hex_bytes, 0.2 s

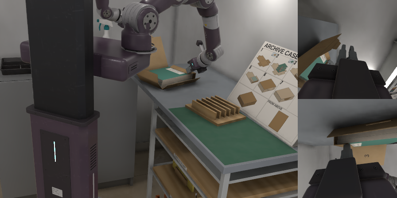R 227 490 1611, -37 61 70, -85 9 -52, 0. L -19 299 1765, 82 31 49, 32 -95 7, 13. Base. Camera 552, 2 38 93, 100 -5 0

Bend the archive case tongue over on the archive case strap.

8038017FA800800800FEC8AB6F18747F08047A5DD3800800800
